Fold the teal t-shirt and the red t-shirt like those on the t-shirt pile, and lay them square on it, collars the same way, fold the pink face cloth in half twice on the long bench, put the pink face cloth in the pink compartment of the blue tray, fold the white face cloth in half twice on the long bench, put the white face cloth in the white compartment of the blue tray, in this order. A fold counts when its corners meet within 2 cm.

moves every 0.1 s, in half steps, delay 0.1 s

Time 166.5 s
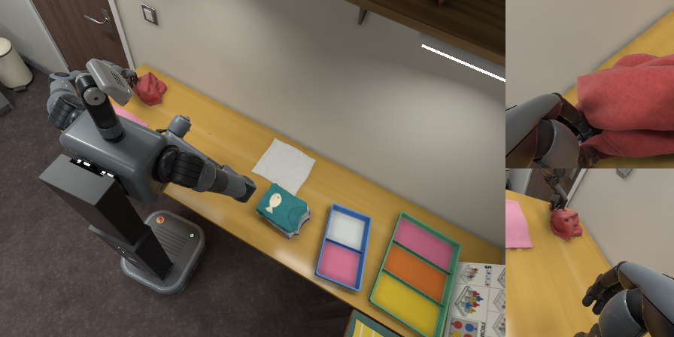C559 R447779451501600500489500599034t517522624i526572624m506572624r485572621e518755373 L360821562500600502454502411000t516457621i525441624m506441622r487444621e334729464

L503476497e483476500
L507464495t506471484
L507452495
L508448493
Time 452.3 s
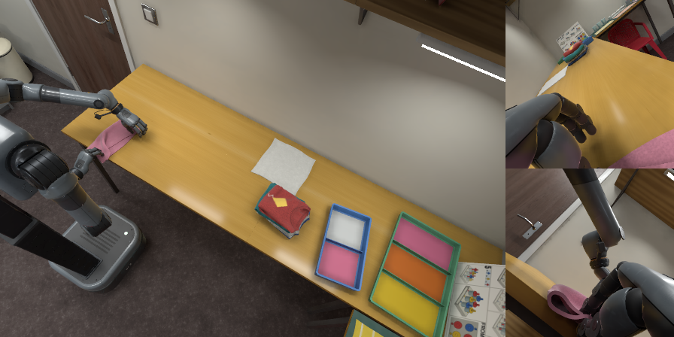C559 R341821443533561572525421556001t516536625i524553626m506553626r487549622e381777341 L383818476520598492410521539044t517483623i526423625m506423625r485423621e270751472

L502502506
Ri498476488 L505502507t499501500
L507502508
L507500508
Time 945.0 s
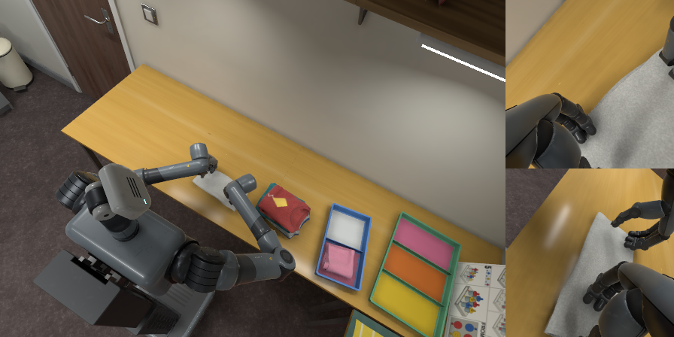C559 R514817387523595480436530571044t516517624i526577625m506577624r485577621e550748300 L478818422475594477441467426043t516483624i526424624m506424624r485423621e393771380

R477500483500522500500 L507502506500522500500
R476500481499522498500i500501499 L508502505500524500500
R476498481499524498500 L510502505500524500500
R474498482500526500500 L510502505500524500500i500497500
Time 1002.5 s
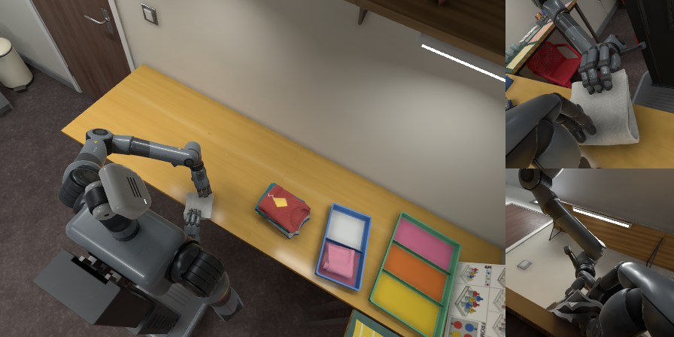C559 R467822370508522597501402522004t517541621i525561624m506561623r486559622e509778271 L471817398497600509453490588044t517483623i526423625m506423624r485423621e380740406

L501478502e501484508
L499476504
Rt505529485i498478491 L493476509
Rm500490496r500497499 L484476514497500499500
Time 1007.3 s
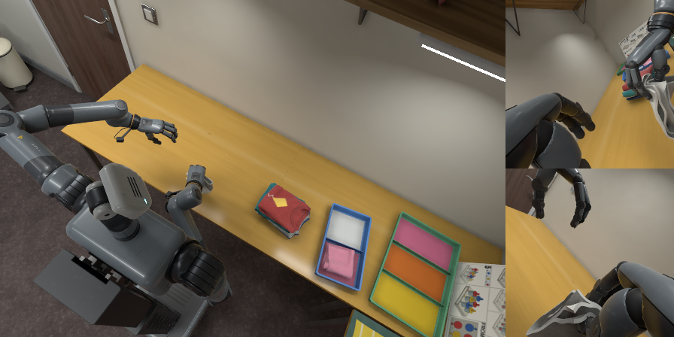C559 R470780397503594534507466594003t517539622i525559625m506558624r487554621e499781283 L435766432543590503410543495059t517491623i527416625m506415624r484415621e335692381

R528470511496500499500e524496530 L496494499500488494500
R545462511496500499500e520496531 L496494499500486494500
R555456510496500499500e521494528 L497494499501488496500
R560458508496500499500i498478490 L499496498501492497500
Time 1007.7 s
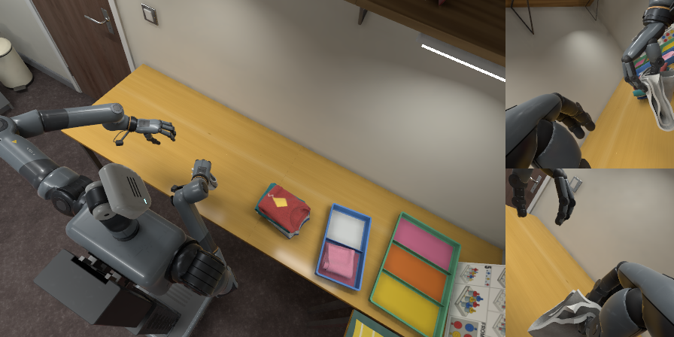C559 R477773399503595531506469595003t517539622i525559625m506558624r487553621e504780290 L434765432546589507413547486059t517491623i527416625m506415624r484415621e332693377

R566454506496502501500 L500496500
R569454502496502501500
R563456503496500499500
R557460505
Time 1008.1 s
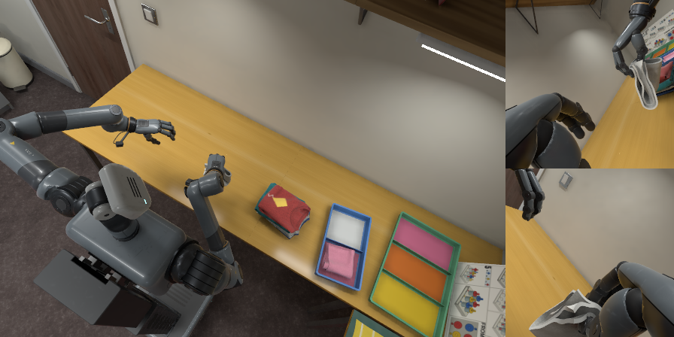C559 R491764400503596528507472596003t517539622i525559625m506558624r487553621e509779295 L434765432546588509413547485059t517491623i527416625m506415624r484415621e331693375

R551466505497500499500
R546472502
R534480500498502501500
R523488500
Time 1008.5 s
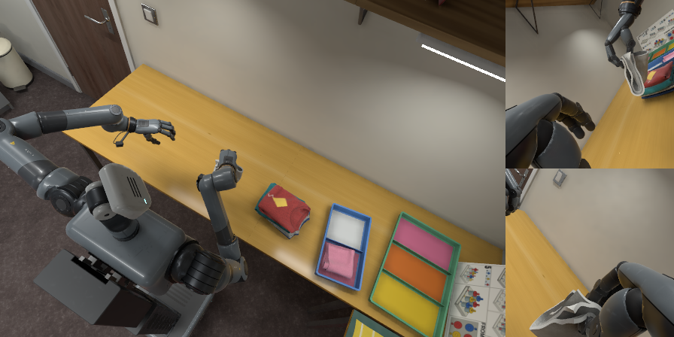C559 R501757400503596527507473596003t517539622i525559625m506558624r487553621e514776299 L434765432546588509413547485059t517491623i527416625m506415624r484415621e331693375

R511494500
hold
hold
hold
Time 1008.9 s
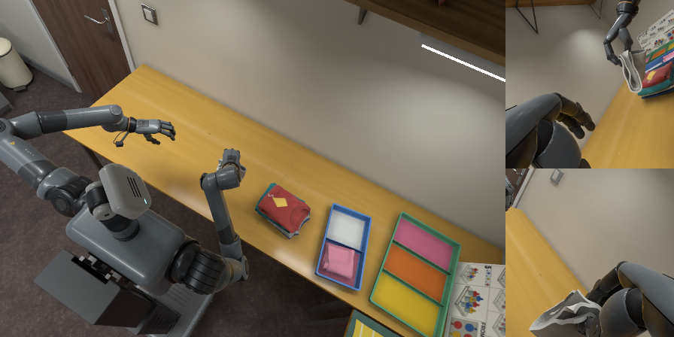C559 R503756401503597526508474596003t517539622i525559625m506558624r487553621e515776300 L434765432546588509413547485059t517491623i527416625m506415624r484415621e331693375

hold
hold
hold
hold
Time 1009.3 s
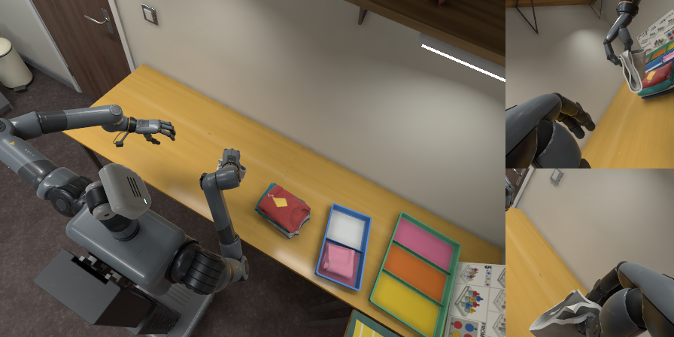C559 R503756401503596526508474596003t517539622i525559625m506558624r487553621e515776300 L434765432546588509413547485059t517491623i527416625m506415624r484415621e331693375

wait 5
B500500495
B500500487
B500500477
B500500469
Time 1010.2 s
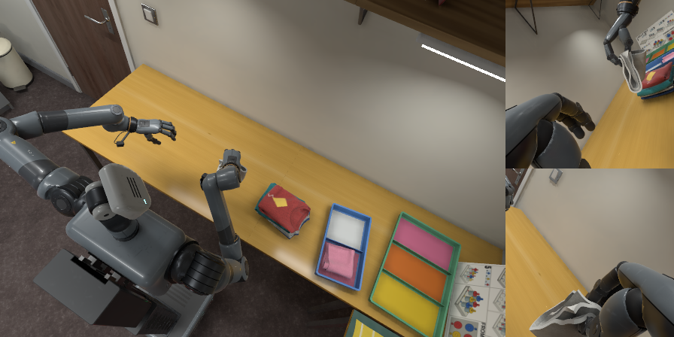C559 R505756400503597526509474596003t517539622i525559625m506558624r487553621e515776299 L436765432547588508413547486059t517491623i527416625m506415624r484415621e332693376

R504500499 L504500499e497506499 B500500461
B500500454
B500500447
B500500442
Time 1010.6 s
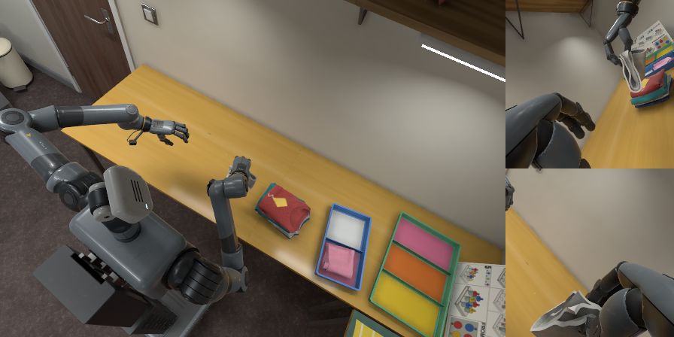C559 R516756391506597526520474595003t517539622i525559625m506558624r487553621e514776290 L451765430547588503412547496059t517491623i527416625m506415624r484415621e341694387

R501500497 L502500499 B500500436
B500500431
B500500425
L501500497 B500500422
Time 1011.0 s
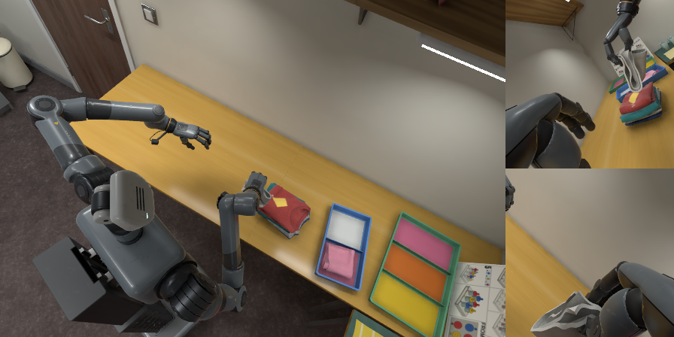C559 R532756373511597524537474589003t516539622i525559625m506558624r487553621e512776275 L475765425547588494413547512059t517491623i527416625m506415624r484415621e359694402

Rm500489495 B500500419
B500500417
B500500415
B500500415
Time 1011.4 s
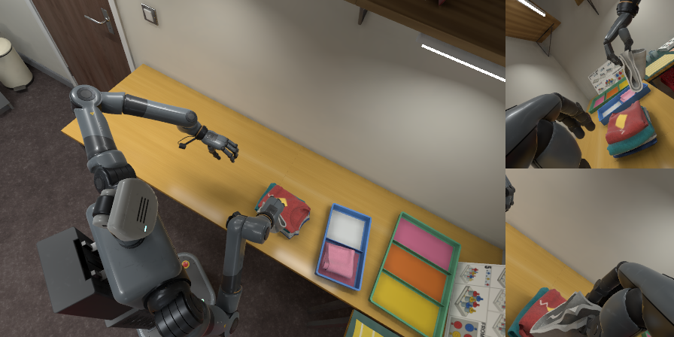C559 R547756348516597521557474578003t516539622i525559625m506558624r487553621e504776256 L504765410544588483418547532059t517491623i527416625m506415624r484415621e386694416

B500500415
R499498498 B500500416
B500500418
B500500422
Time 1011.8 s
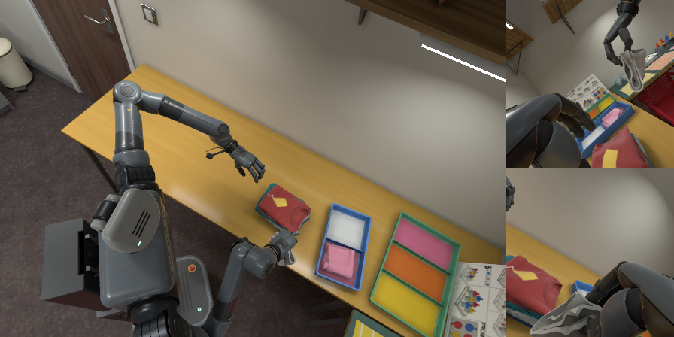C559 R556756317520597516574474561003t516539622i525559625m506558624r487553621e492776240 L531765389539588473429547552059t517491623i527416625m506415624r484415621e418694424

B500500426
B500500430
B500500435
B500500441
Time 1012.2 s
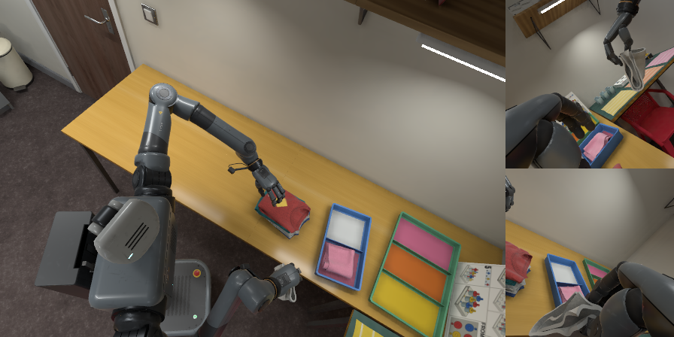C559 R558756289524597511586474543003t515539622i525558625m506559624r487554621e478776228 L548765364532588465442547566059t517491623i527416625m506415624r484415621e446694424

R501500502 B500500448
L499498503 B500500455
B500500463
B500500471
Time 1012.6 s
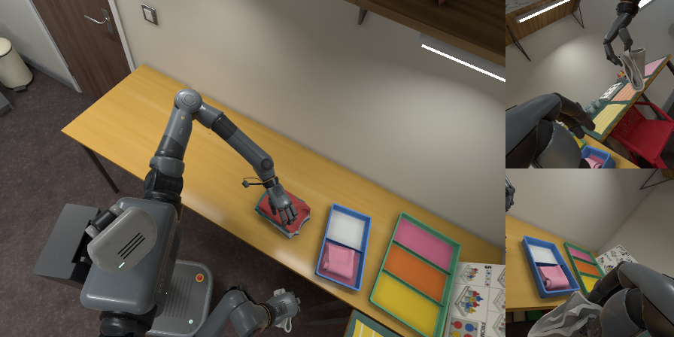C559 R555756269525597507592474529003t515539622i525558625m506559624r487554621e466776221 L558765345526588460453547575059t517491623i527416625m506415624r484415621e466694420

B500500479
R499500503 B500500487
L499500503 B501500494
B506500496
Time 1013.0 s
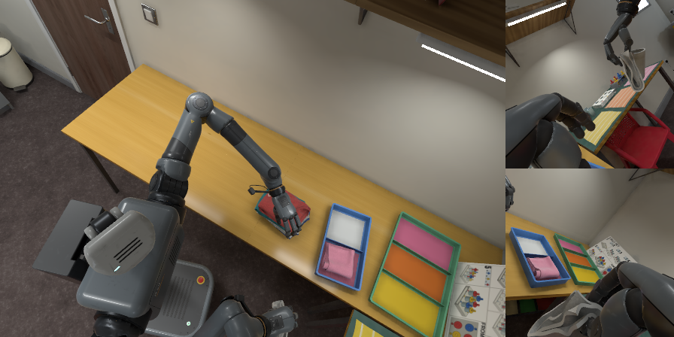C559 R553756261526597506594474523003t515539622i525558624m506559624r487554621e461776219 L561765336523588459459547578059t517491623i527416625m506415624r484415621e475694417

B516500493
B528500488
R509504497 B539499483
B549499478
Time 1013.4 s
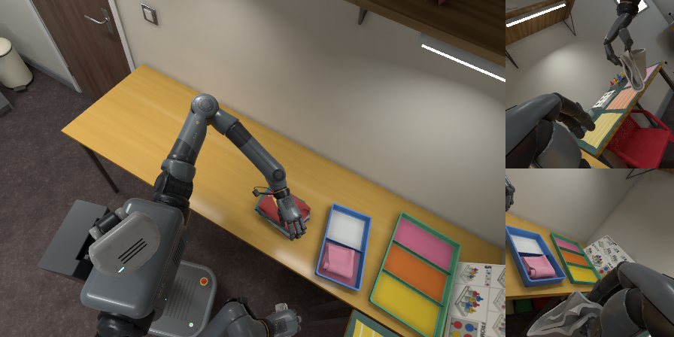C559 R557755258526596505594473521003t515539622i525558624m506559624r487554621e466776217 L566764333523588458461548579059t517491623i527416625m506415624r484415621e483694415

B557499476
B562499475
L501500497 B565498472
B566498470
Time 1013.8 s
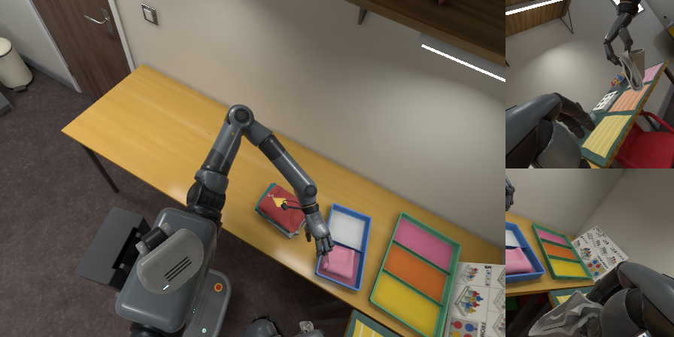C559 R578756243526597503595474514003t515539622i525558624m506559624r487554621e483776210 L593765318519588457466547581059t517491623i527416625m506415624r484415621e514694406

B565498472
B562498475
B556499477
B548499481
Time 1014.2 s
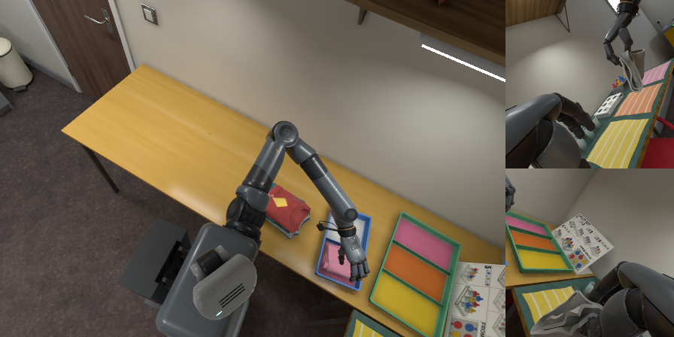C559 R600756224526597501596474506003t515539622i525558624m506559624r487554621e502776199 L621765296515588455473547584059t517491623i527416625m506415624r484415621e550694391

B539499484
L493496505 B528499487
B516500494
B506500501
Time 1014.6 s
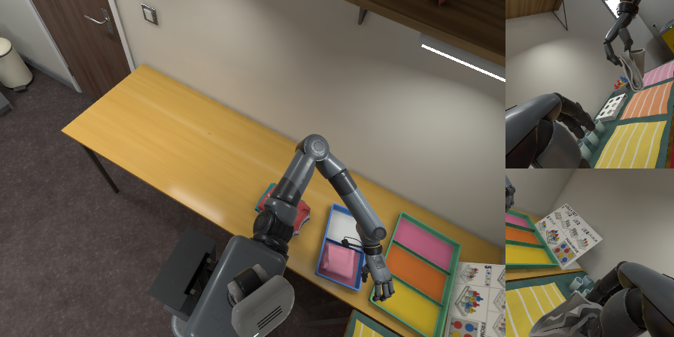C559 R613756211526597500597474501003t514539622i525558624m506559624r487554621e514776191 L638765282512588455477547585059t517491623i527416625m506415624r484415621e572694381

B501500507
B500500515
B501500524
R504502501 L503502501 B503500533
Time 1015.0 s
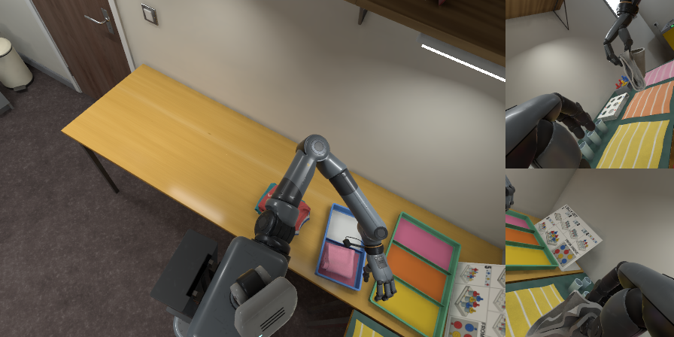C559 R614756213526596500596474502003t514539622i525558624m506559624r487554621e517776191 L638764285514588455476547585059t517491623i527416625m506415624r484415621e571694382

B504500542
B505500550
R499498503 B505500556
B505500562
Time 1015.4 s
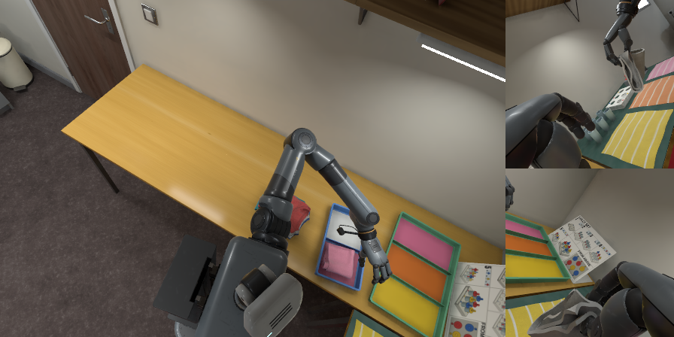C559 R623756225526597503596474514003t515539622i525558624m506559624r487554621e528776192 L638765300519588457466547581059t517491623i527416625m506415624r484415621e559694388

B506500569
L501500502 B507500574
L501500502500498500500 B507500578
R501500502 B507500581
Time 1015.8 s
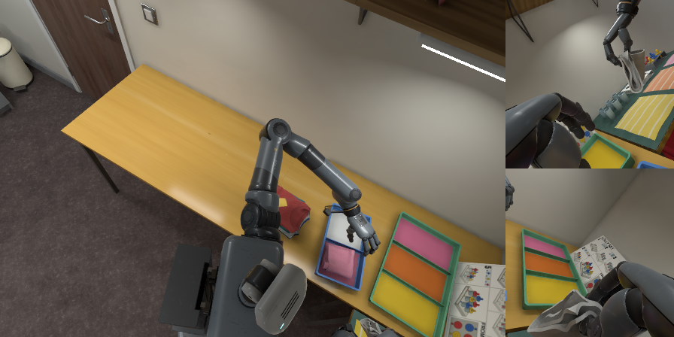C559 R632756249525597508591474532003t515539622i525558625m506559624r487554621e546776198 L632765325527588461451547573059t517491623i527416625m506415624r484415621e538694396

R499498503500498500500 B507500584
B508500585
B508500585
L500500500 B508500584
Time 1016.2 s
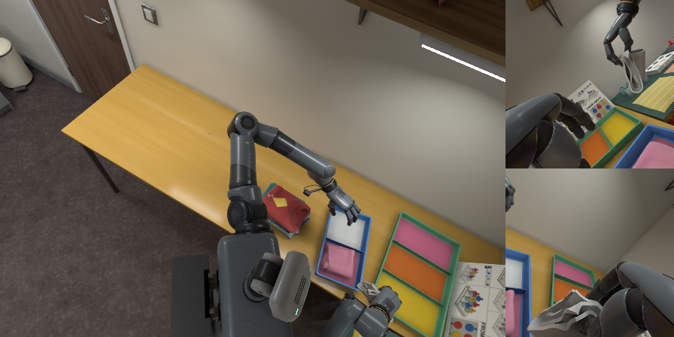C559 R637756280522597514580474554003t516539622i525558625m506559624r487554621e566776209 L619765353536588469434547559059t517491623i527416625m506415624r484415621e510694400

B507500583
Ri498478490 B507500580
B507500576
B507500571
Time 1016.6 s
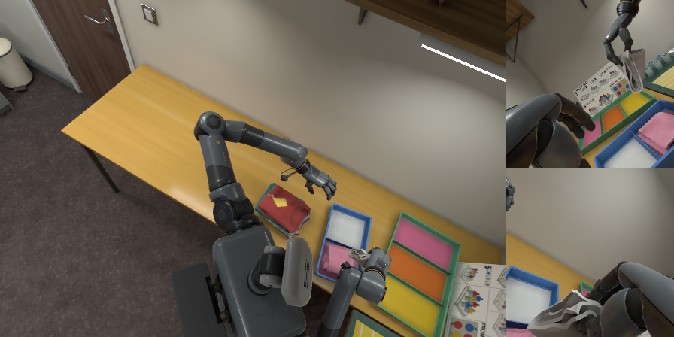C559 R635756311518597519565474571003t516540622i525558625m506559624r487554621e582776225 L599765378542588479422547541059t517491623i527416625m506415624r484415621e482695396

R501500497 B506500566
B505500559
L501500497 B505500551
B504500543
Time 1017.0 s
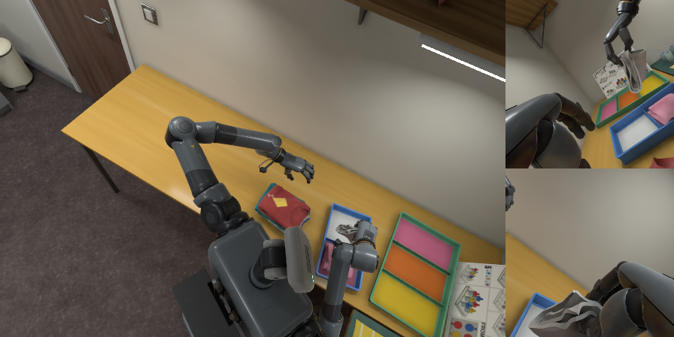C559 R627756334514597522550474583002t516540622i525558625m506559624r487553621e592776240 L579765393546588487416547525059t517491623i527416625m506415624r484415621e461695389

B503500535
R501500497 B503500526
B502500517
R503500497 L504500499500502500500 B501500508
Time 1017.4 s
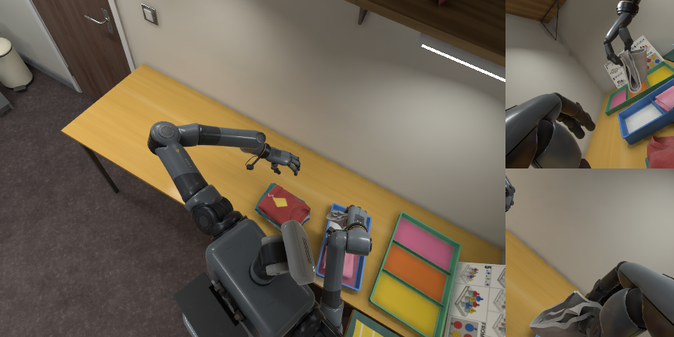C559 R621756347511597523540474588002t516540622i525558625m506559624r487553621e597776249 L567765400547588492413547516059t517491623i527416625m506415624r484415621e450694383

hold
hold
hold
hold
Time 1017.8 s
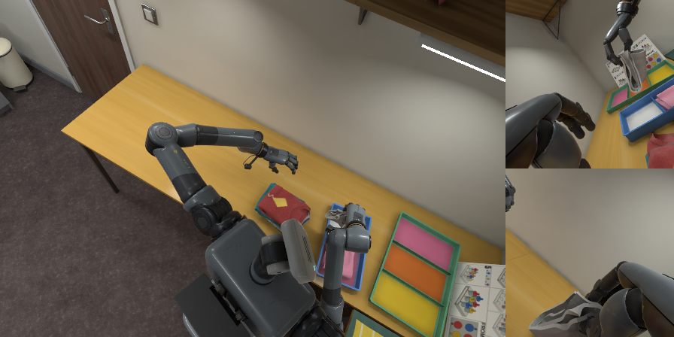C559 R620756348511597524539474588002t516540622i525558625m506559624r487553621e597776250 L565765401547588493413547515059t517491623i527416625m506415624r484415621e449694382

hold
hold
hold
hold
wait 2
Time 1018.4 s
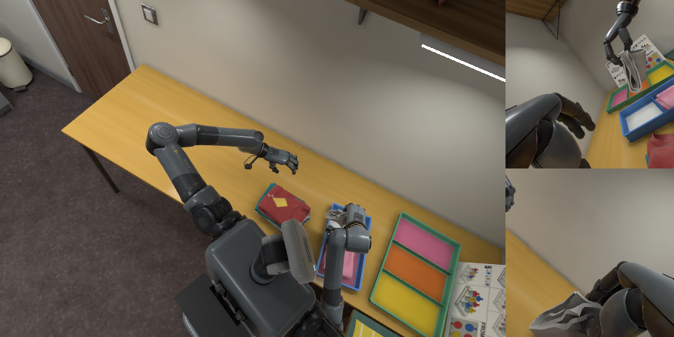C559 R620756348511597524539474588002t516540622i525558625m506559624r487553621e597776250 L566765401547588493413547515059t517491623i527416625m506415624r484415621e449694382

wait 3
R499500503498502501500
R500502506498504501500 L498500501
R500504511497508503500 L498500501
R498506513496514506500
R498510518494518507500
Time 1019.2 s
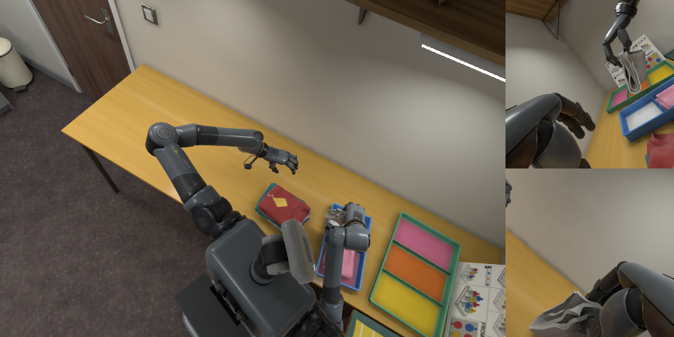C559 R620756349511597522542476587002t516540622i525558625m506559624r487553621e597776252 L565765401547588493413547515059t517491623i527416625m506415624r484415621e449695382

R499514520494520507500e511492524
R500516523493522509500e523486521
R501518525493524511500e517486528
R499516526493526511500e514486533
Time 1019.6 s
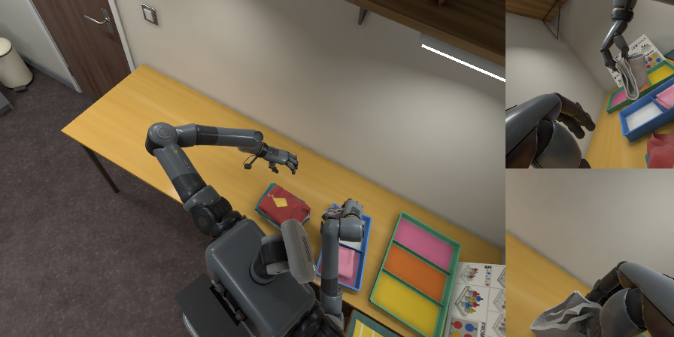C559 R620759353508598516556482581002t516540622i525558625m506559624r487553621e599774258 L565765401547588493413547515059t517491623i527416625m506415624r484415621e449695382

R497516527493526511500e519484534
R499518526494526513500e522480530
R500520523495526515500e522480526
R501518521497526514500e522480524
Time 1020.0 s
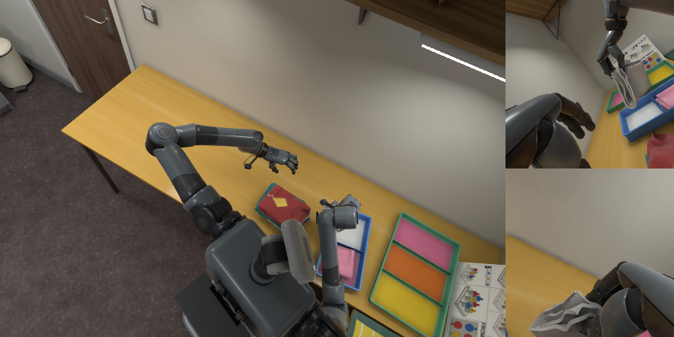C559 R619763359502599510572492569002t516540622i524558624m506559624r487553621e603771264 L565765401547588493413547515059t517491623i527416625m506415624r484415621e449695382

R501516521496524512500e518480521
R502518518497524514500e516482520
R502520516498526513500e514484516
R503522514499528515500e514486514
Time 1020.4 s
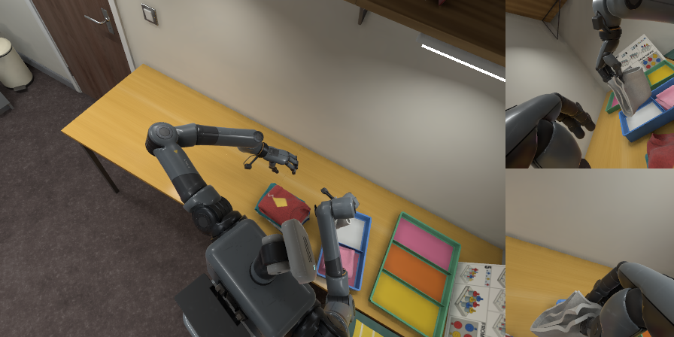C559 R619767363493599508584502555002t515539622i524558624m506559624r487553621e607766269 L565765401547588493413547515059t517491623i527416625m506415624r484415621e449694382

R503520514500528517500e512486515
R504522516502528518500e507488514
R502524516502530518500e507490512
R502526516502528516500e508490510
